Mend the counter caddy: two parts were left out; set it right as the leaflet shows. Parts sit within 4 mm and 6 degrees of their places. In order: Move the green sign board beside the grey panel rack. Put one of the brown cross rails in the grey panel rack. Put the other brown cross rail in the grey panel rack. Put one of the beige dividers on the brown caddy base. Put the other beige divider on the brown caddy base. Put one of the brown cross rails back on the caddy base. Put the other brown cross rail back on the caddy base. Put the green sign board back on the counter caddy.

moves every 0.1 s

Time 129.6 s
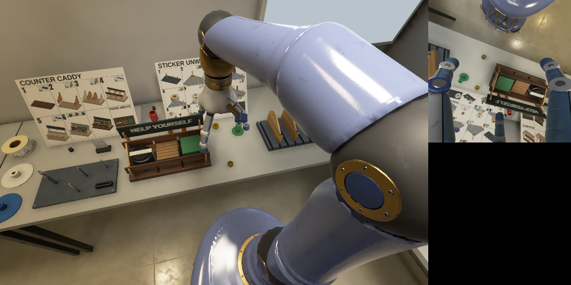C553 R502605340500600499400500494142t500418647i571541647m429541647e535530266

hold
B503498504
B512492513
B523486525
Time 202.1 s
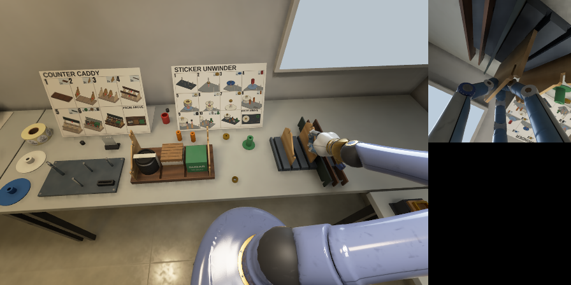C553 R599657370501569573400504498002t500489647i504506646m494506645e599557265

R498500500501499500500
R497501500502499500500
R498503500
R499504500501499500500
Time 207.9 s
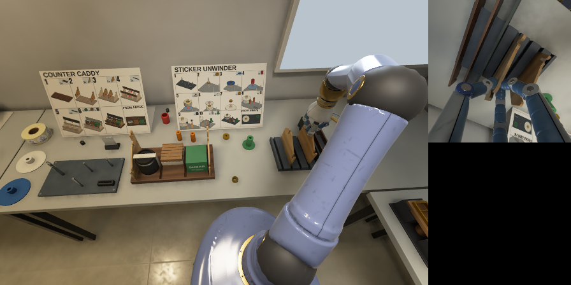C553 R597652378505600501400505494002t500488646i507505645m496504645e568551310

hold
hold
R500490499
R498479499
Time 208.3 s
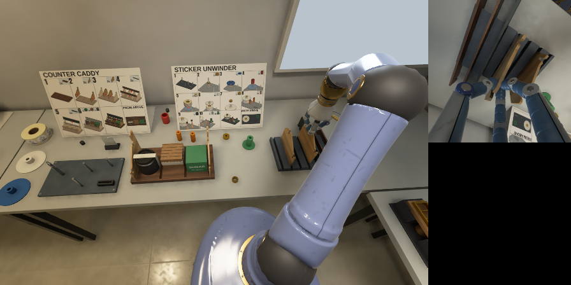C553 R597649378505600500400505494002t500488646i507505645m496504645e567551309

R492469499
R486463499
R476460497
R468461496
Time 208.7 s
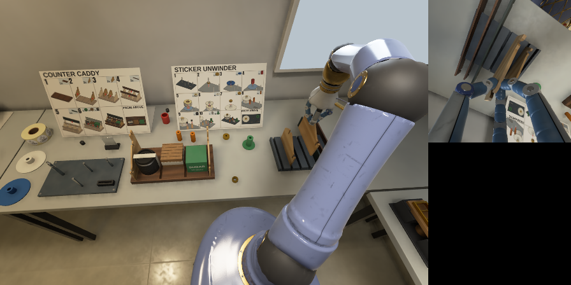C553 R591634377505600500400505494002t500488646i507505645m496504645e562545304

R462465495
R458470495
R455474495
R452479495
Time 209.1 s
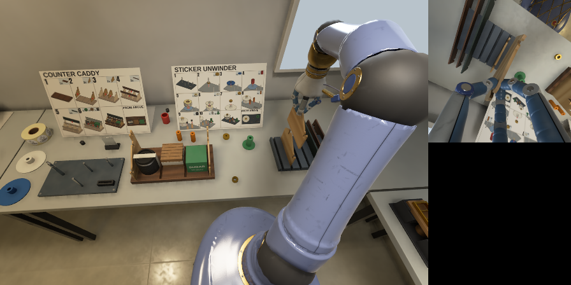C553 R573620375506600500400506494002t500488646i507505645m496505645e553538297

R450483495
R450485494
R449487494
R449490494
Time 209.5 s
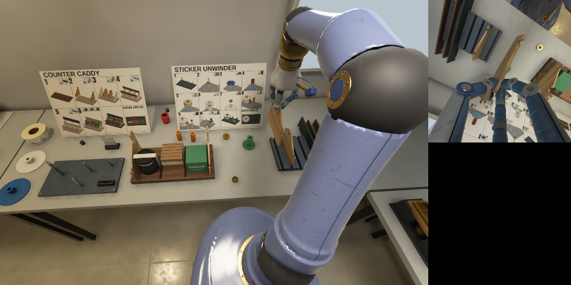C553 R553614373506600500400506494002t500488646i507505645m496505645e545535292

R448493495499500500500
R449495495
R448497495
R448498494
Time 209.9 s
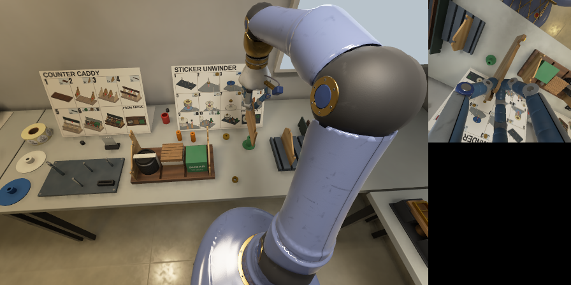C553 R531611370507600500400507494002t500488646i507505645m496505645e539534291

R448500494
R448502494
R448505494
R449507494
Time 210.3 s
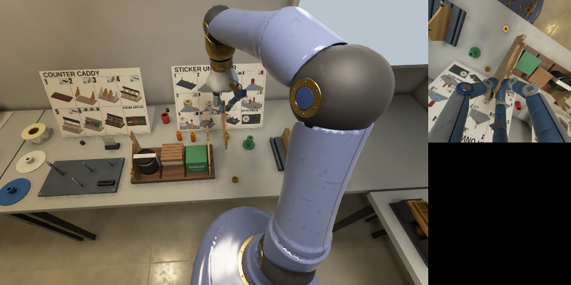C553 R504612367507600499400507494002t500488646i507505645m496505645e534536294

R449509495
R450512495500500500500
R451517495
R454521494
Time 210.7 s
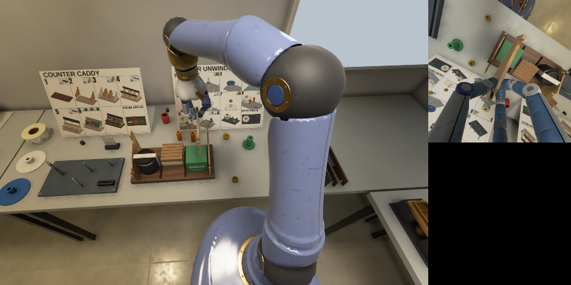C553 R482618364508600499400508494002t500488646i507505645m496505645e527540301

R463525495
R472527497
R484523499
R493517499
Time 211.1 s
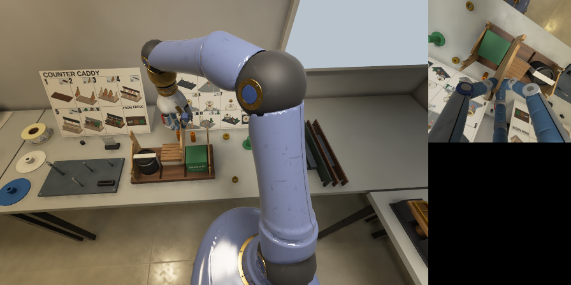C553 R470628362508600499400508494002t500488646i507505645m496505645e520544307

R498509499
hold
hold
hold
hold
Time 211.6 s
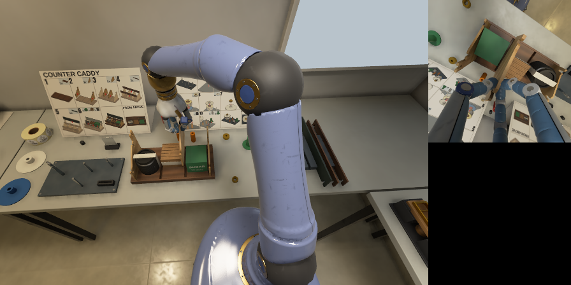C553 R469631362507600499400507494002t500488646i507505645m496505645e520545308

R501507501
R502514502500499501500
R501519501
R500522499
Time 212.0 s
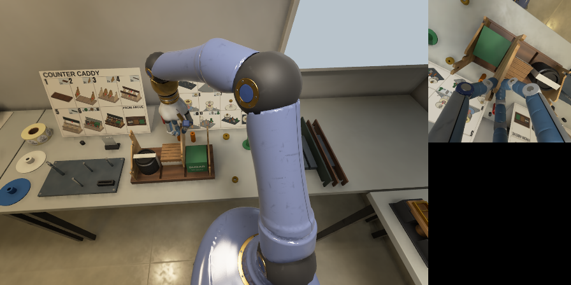C553 R469635363506600499400506493002t500488646i507505645m496505645e520546309

R499526499502500500500
R499528499504500500500
R499525499
R499521499503500501500
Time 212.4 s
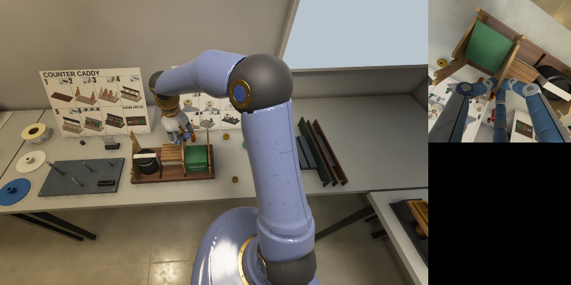C553 R469648362506600503400507494002t500488646i507505645m496505645e518548312

R500515499
R500509499
R500506500500500500500
R500505500
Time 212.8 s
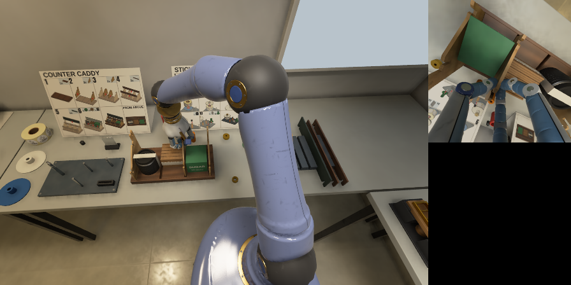C553 R469654362506600504400506494002t500488646i507505645m496505645e517549312

R500502498
R501500497
R501500497
R500500497
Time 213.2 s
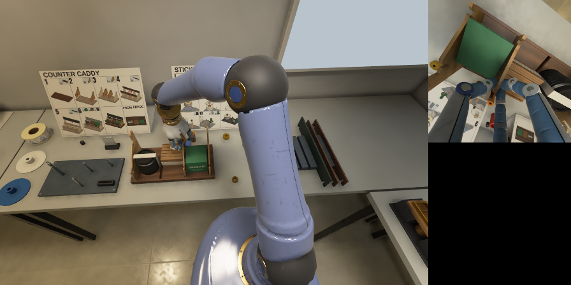C553 R469654361506600504400506494002t500488646i507505645m496505645e517549312

R500502499498500500500
R500504502497500500500
R500506505497500500500
R500506504497500499500
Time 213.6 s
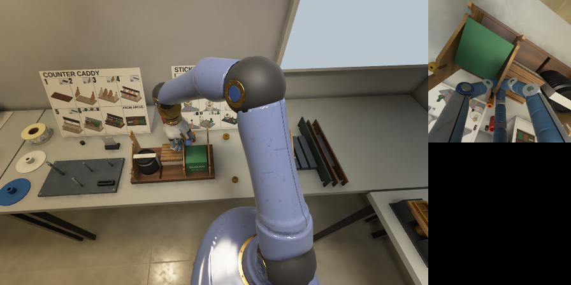C553 R469656361506600501400506493002t500488646i507505645m496505645e517550314

R500504503
R499502502
R500502501
hold
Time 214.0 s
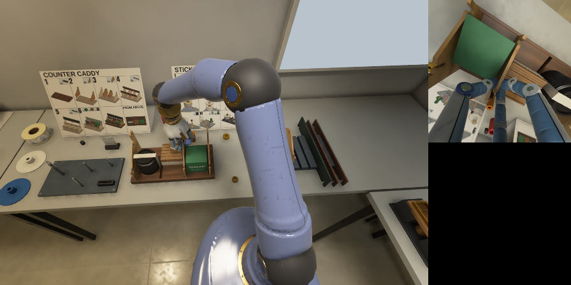C553 R468657362507600500400507493002t500488646i507505645m496505645e516552316

hold
R500501500t500508496i491495495m509494494
Rt500501500i499500500m501500500
R500500500t500499500i501500500m499500500
Rt500498500i501500500m499500500
R501499500t500498499i502500499m498501499
R501498500t500498499i502501499m498501499
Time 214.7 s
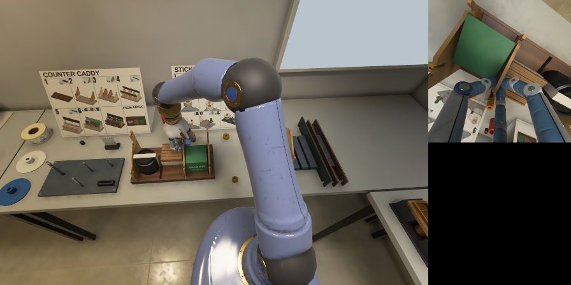C553 R469657362507600500400507493007t500485647i509506645m494506646e516552316

R500494500t500496499i504502500m493503500
R500490500t500497500i505502501m493503501
R500485500t500499501i504502502m494502502
R502480500t500498501i505503502m494502501
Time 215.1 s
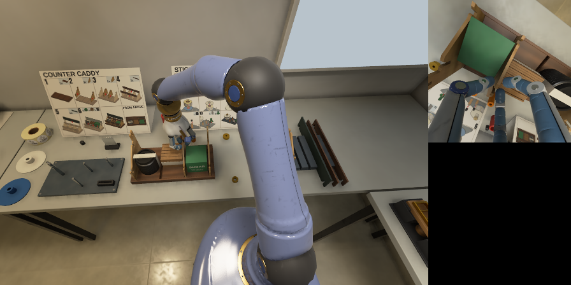C553 R469653362507600500400507493017t500482646i513508646m487509646e517550314

R513473501i504502501
R526469503t500498500
R539473505i502501500m498501500
R548481507499500500500
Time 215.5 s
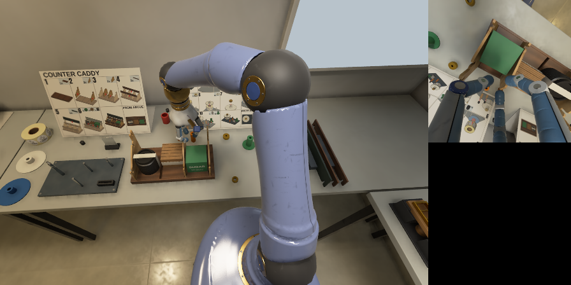C553 R479641364506600500400506493024t500480647i517510647m483510647e524544308

R552487507
R553491507500500500500
R553493506
R553495506
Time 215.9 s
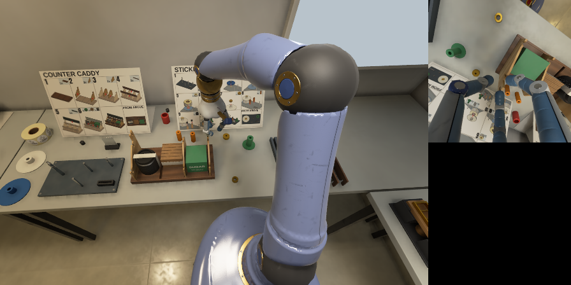C553 R502636367505600500400505493025t500479647i518510647m482510647e534539302

R553498507
R553499507
R554501507
R554502507
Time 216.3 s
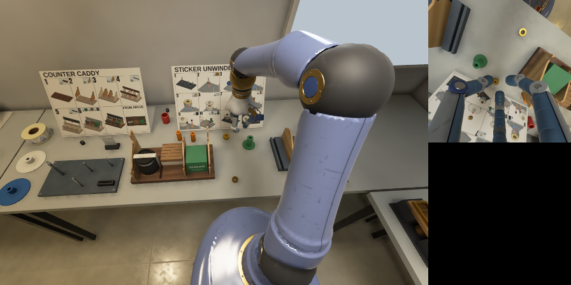C553 R526636370505600500400505493025t500479647i518510647m482510647e541538299

R553503506
R553504506
R553506507
R553508507
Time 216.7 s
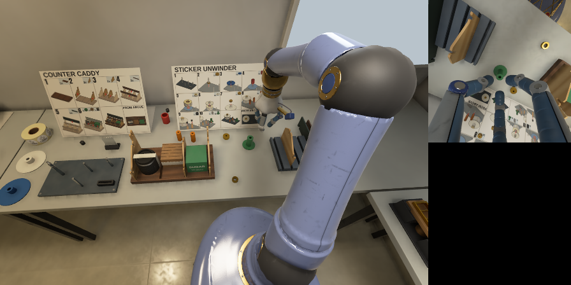C553 R547638373505600499400505493025t500479647i518510647m482510647e548539301

R552511506
R550514506
R544517506
R537518505
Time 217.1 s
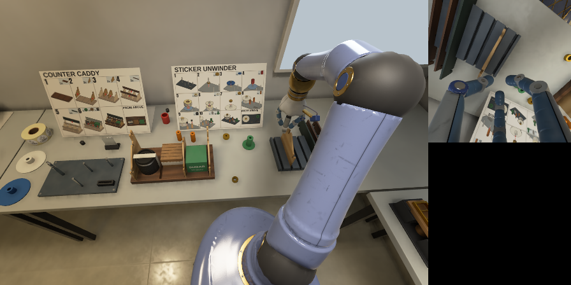C553 R571644376505600499400505493025t500479647i518510647m482510647e557544305

R524518503
R512516501
R505509500
R501502500501500500500
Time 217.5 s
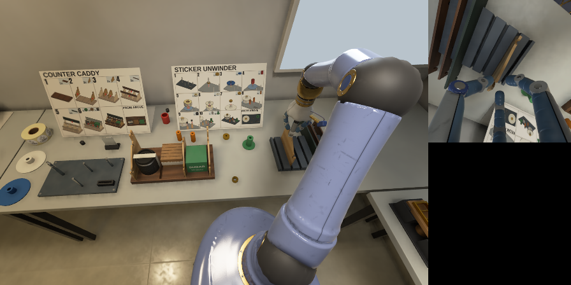C553 R578651377505600500400505493025t500479647i518510647m482510647e561547308

hold
hold
R500508499
R500516498t500503500i498498500m502498500
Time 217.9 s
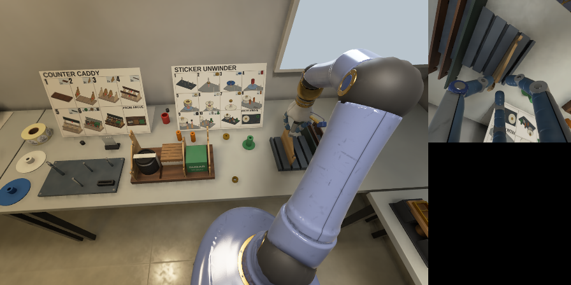C553 R578651377505600500400505493025t500479647i518510647m482510647e561547309

R500518499t500505500i496497500m504497500
R499515500t500505500i496497500
R499508500t500505500i495498500m505498500
R500502500t500505500i495498500m505498500
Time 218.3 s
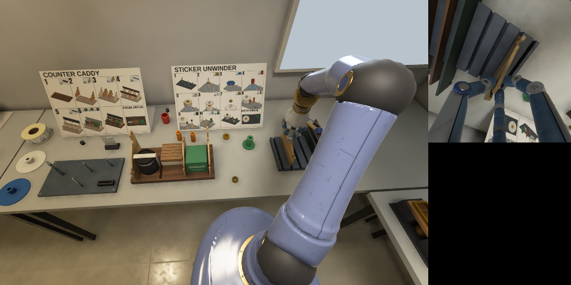C553 R578658377505600500400505493016t500484647i514508647m486508647e562549311

Rt500505500i495498500m505498500
Rt500501500i495497500m505497500
Ri495496499m505496499
Ri494496499m505496499
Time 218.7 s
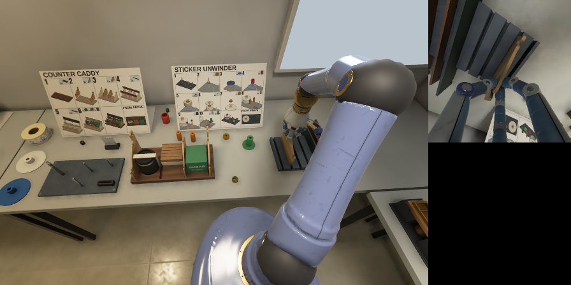C553 R578658377505600500400505493007t500486648i509506647m491506647e562549311

Ri495496499m505496499
Rt500509496i492495495m507495495
Rt500515492i486491489m514491489
R500499500t500519489i481488484m519488484
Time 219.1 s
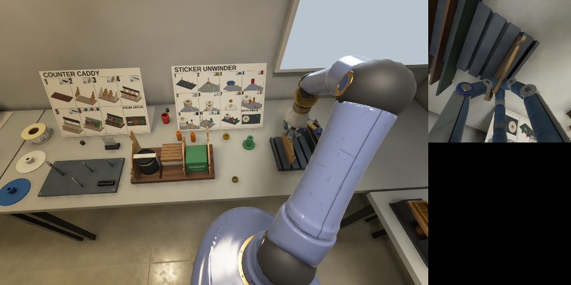C553 R578658377505600500400505493002t500487647i505504646m494504646e562549311

R500492500t500518490m519488486
R500485500
R500483500
R500484500i482488487
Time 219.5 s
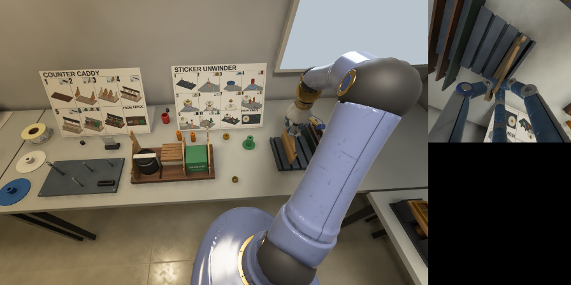C553 R578652377505600500400505493002t500488647i505504646m494504646e561547309

R500490500
hold
Ri482488486
hold
R500498500
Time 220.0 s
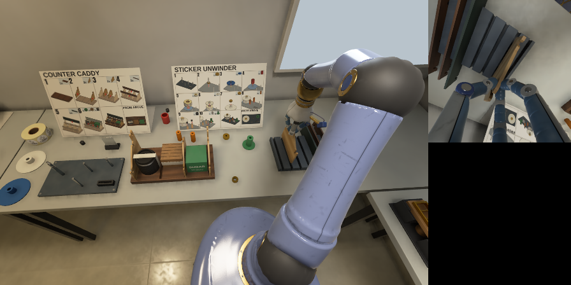C553 R578651377505600500400505493002t500488647i505504646m494504646e561547308

R498491500
R494482499
R484473497
R474469497
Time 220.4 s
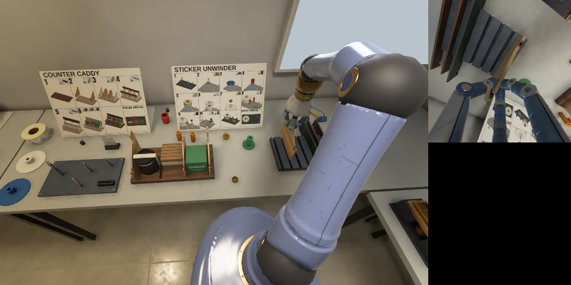C553 R573642376505600501400505493002t500488647i505504646m494504646e558544305

R465469496
R459471495
R455474494
R452477494
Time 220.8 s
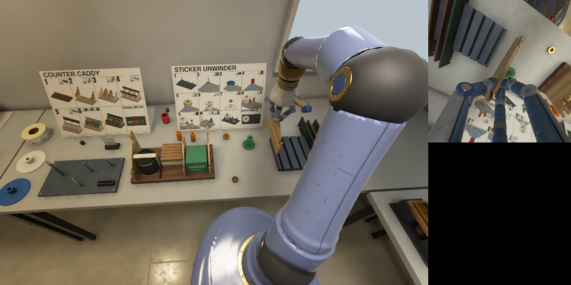C553 R555629374506600501400506493002t500488647i505504646m494504646e550538298

R452480495
R451482495
R450484494
R450485494
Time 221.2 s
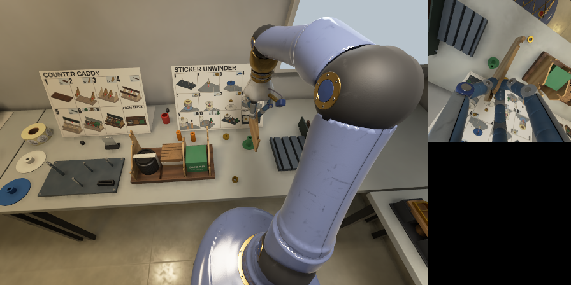C553 R533622371506600500400506493002t500488647i505504646m494504646e543536294

R450486494499499501500
R450488494
R449490495
R449491494499500500500
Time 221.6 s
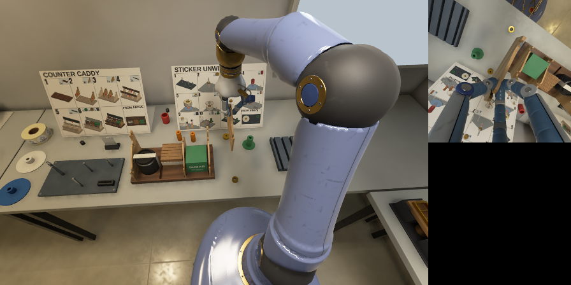C553 R513617369506600500400506493002t500488647i505504646m494504646e537536294

R449492494
R449493494
R448495494
R448497494
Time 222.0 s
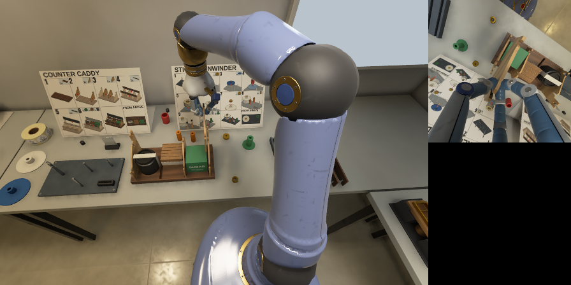C553 R487614365506600499400506493002t500488647i505504646m494504646e530538299

R449499494
R449501494
R449504494
R449507494500500501500
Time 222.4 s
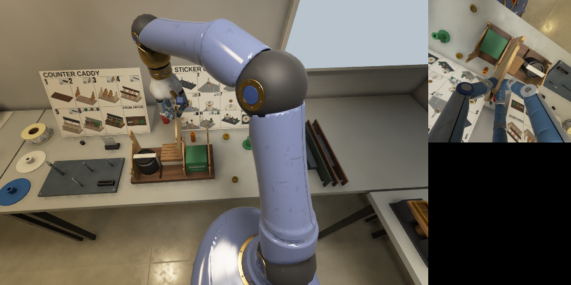C553 R465615362507600499400506492002t500488647i505504646m494504646e520543306

R450513494
R454519495500499501500
R463525496
R474528497500500501500
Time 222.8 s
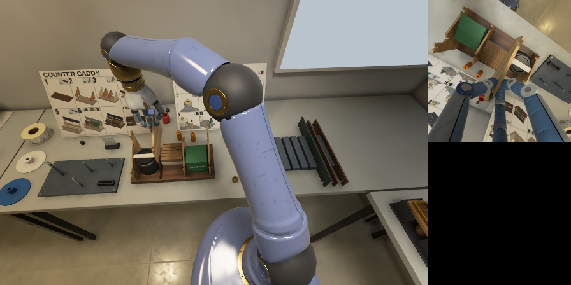C553 R446624360506600498401506492002t500488647i505504646m494504646e508552312

R486525498
R495518499
R499509500
hold
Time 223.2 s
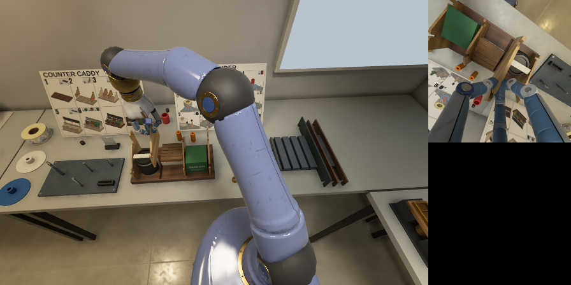C553 R443631360506600498400506492002t500488647i505504646m494504646e505555314

hold
hold
hold
R500507501
R500515501499500500500
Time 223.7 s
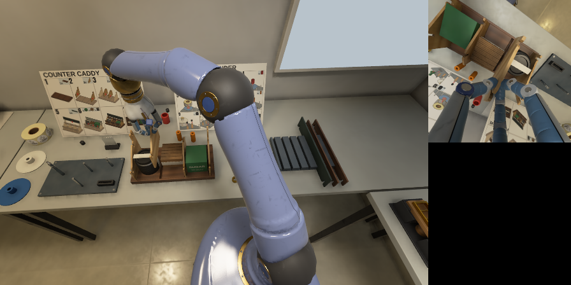C553 R443633360505600498400505492002t500488647i505504646m494504646e505555314

R500520501
R500522500501500500500
R500525499503500500500
R501528499503500500500e500504504
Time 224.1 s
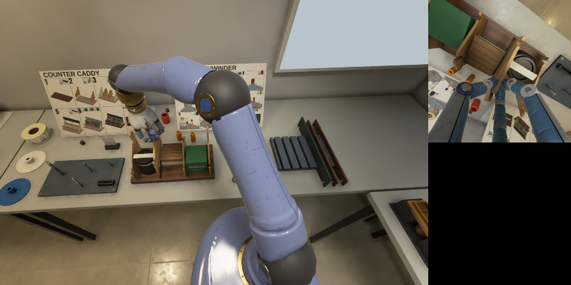C553 R443644360506600500400506492002t500488647i505504646m494504646e504557316

R501525499503500500500e500504504
R501520499
R500514499502500501500
R500510500
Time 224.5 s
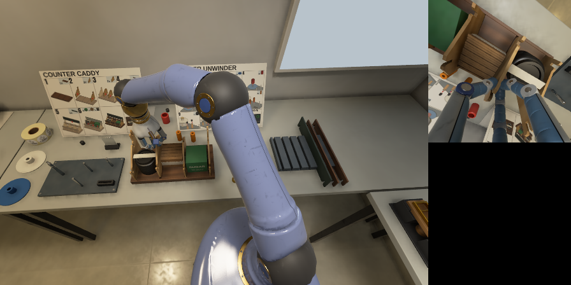C553 R444652360505600503400505492002t500488647i505504646m494504646e504558317

R500506500500500500500
R500504500
R500502498
R501501497
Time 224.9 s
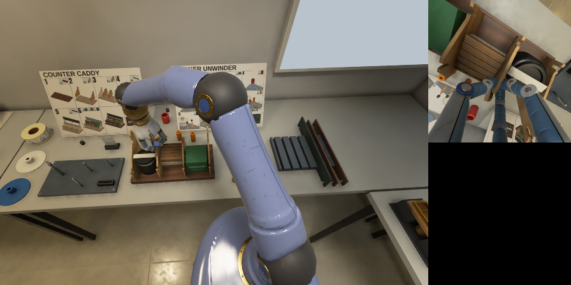C553 R444654359505600503400506492002t500488647i505504646m494504646e503559318

R500500496
R500500497
R500501499498500500500
R500504502497500500500
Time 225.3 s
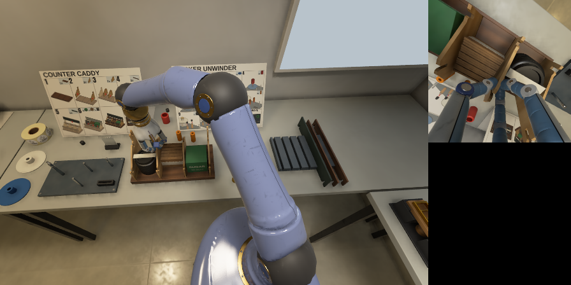C553 R443655358505600501400505492002t500488647i505504646m494504646e504559318

R500506504497500500500
R500506505497500500500
R500504503
R500503502
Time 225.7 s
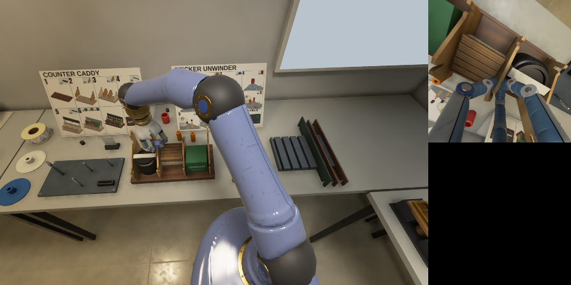C553 R443657360506600498400505492002t500488647i505504646m494504646e503562320

hold
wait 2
Rt500509496i490494494m509494494
R501500500t500501500i499500500m501500500
Rt500499500i501500500m499500500
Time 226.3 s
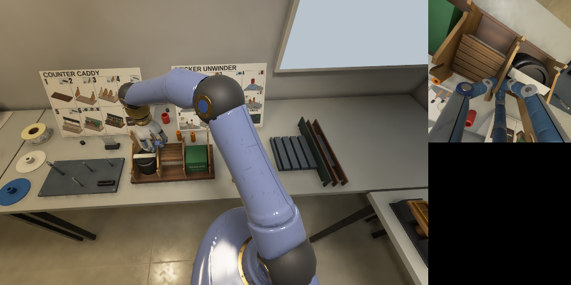C553 R443657360505600498400505492004t500487647i506505647m494505646e503562320

R500500501t500499500i501500500m499500500
R500499501t500498499i502500499m498500499
R500498500t500498499i502501499m498501499
R500494499t500495499i507503500m494503500
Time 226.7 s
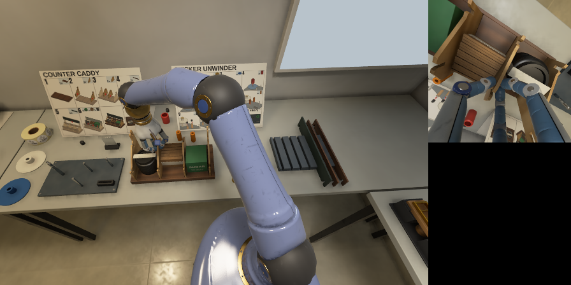C553 R443657360506600498400505492008t500484647i508506646m492506646e503562320

R500490499m493503501
R500485500t500499500i506502501
R503481500t500499500i505502500m495502500
R514474501t500499500i504502500m496502500
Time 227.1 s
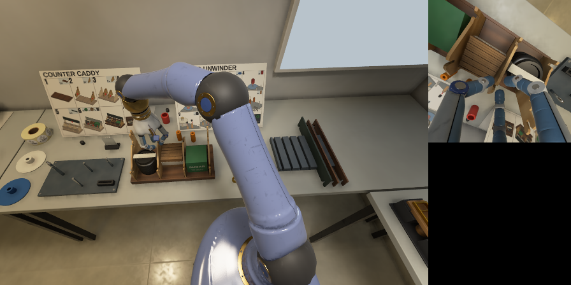C553 R444650360506600498400505492020t500481646i515509646m485509646e504560319

R526468502
R540473503
R549482503
R554488504
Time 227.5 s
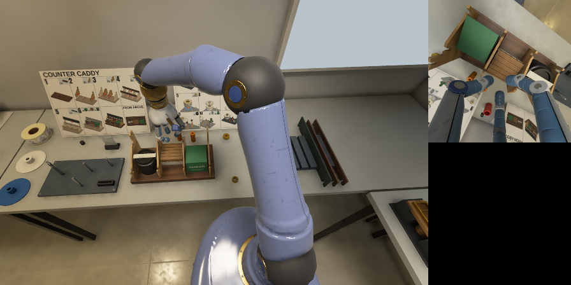C553 R463639362505600498400505492025t500480646i518510646m482510646e516549313

R555492504
R555495504
R555497504500500499500
R555499504
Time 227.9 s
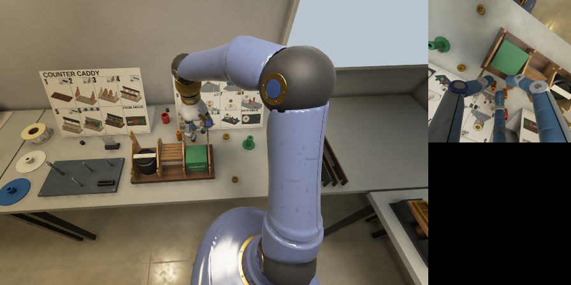C553 R487637364505600499400505492025t500480646i518510646m482510646e529542306

R555500504
R555501504
R555502504
R554503504
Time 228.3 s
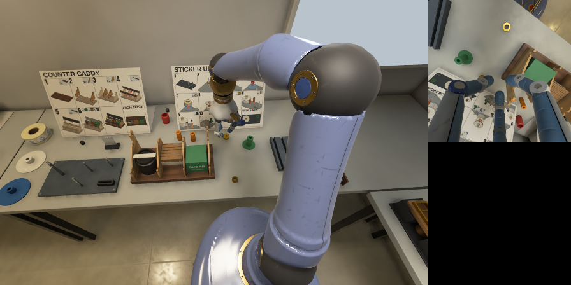C553 R509637365505600499400505492025t500480646i518510646m482510646e537538300

R554503504
R555504504
R555505504501501499500
R555506503
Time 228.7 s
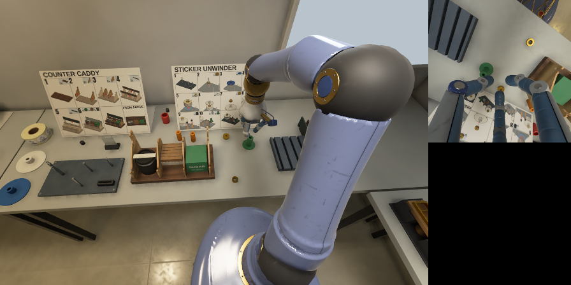C553 R536640368505600499400505493025t500480646i518510646m482510646e544538298

R554506504
R554508504
R554508504
R555509503
